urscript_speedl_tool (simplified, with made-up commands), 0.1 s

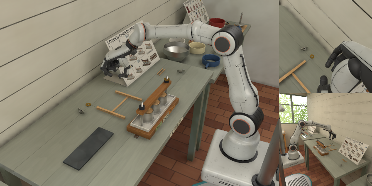R -125 761 1264, -2 100 0, -98 -2 22, 16, tips 24 40 155, 24 93 157, 9 62 105, -14 57 94, -31 56 84. Camera 1772, 0 56 83, 100 0 0

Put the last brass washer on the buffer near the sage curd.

speedl(in_tool([0.040, 0.179, 0.150, 0.00, -0.07, -0.27]), a=5)
rq_move(224)
set_thumb([0.000, 0.000, 0.000])
set_index([0.000, 0.000, 0.000])
set_middle([0.000, 0.000, 0.000])
set_ring([0.000, 0.000, 0.000])
set_little([0.000, 0.000, 0.000])
